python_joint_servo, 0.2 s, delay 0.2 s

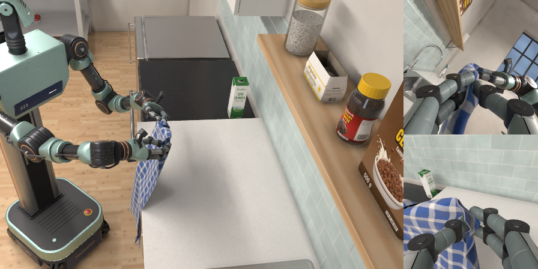R joints 74 -8 45 57 -79 37, 747 49 1233, 30 89 -35, 95 -33 -1, 0, tips 0 -8 146, 12 6 148, -12 5 147. L joints 13 15 116 76 -28 80, 622 174 1200, 79 -51 34, -61 -58 55, 0, tips 0 7 146, 12 -3 148, -12 -4 146. Torso joints 700. Camera 1348 -702 2194, -38 62 -68, 80 59 9
right.servo_j([1.285, -0.138, 0.792, 0.997, -1.387, 0.641])
right.gripper.move(0.000)
right.move_thumb(0.000, -0.008, 0.146)
right.move_index(0.012, 0.006, 0.148)
right.move_middle(-0.012, 0.005, 0.147)
left.servo_j([0.220, 0.263, 2.021, 1.334, -0.482, 1.394])
left.gripper.move(0.000)
left.move_thumb(0.000, 0.007, 0.146)
left.move_index(0.012, -0.003, 0.148)
left.move_middle(-0.012, -0.004, 0.146)
torso.move(0.700)

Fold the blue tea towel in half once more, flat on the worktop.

right.servo_j([1.294, -0.138, 0.776, 0.997, -1.378, 0.636])
right.move_thumb(0.000, 0.011, 0.136)
right.move_index(0.012, -0.010, 0.140)
right.move_middle(-0.012, -0.010, 0.140)
left.servo_j([0.221, 0.266, 2.018, 1.337, -0.480, 1.393])
left.move_thumb(0.000, -0.011, 0.136)
left.move_index(0.012, 0.012, 0.140)
left.move_middle(-0.012, 0.008, 0.140)
